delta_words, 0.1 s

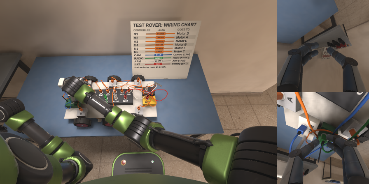R -381 694 368, -31 95 0, 49 16 -85, 17, tips 0 -18 145, 12 17 147, -12 17 146. L -688 598 216, -69 64 34, -60 -24 -76, 21, tips 0 20 146, 12 -19 147, -12 -19 146. Base. Head -1 60. Camera 1647, 0 87 50, 100 0 0

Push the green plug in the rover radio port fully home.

R right 0 tipaway 0 close 9t500505500i500495500m500495500 L right 0 open 1i500500500m500500500 B500500500
